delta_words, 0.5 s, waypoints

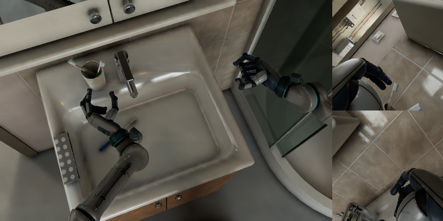R 203 881 473, -99 16 -5, -2 18 98, 27, tips 16 16 107, 16 80 106, 7 36 86, -9 31 79, -18 32 70. L -203 938 427, -5 4 100, 97 24 4, 52, tips 15 -14 122, 24 -81 123, 6 -81 123, -9 -32 78, -18 -32 70. Camera 1950, 0 93 37, 100 0 0

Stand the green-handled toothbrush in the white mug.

R left 1 tipaway 0 close 1t500500500i500500500m500500500r500500500l500500501 L right 25 up 29 near 80 tipaway 1 open 18t500508500i500492500m500491500r500500500l500500501
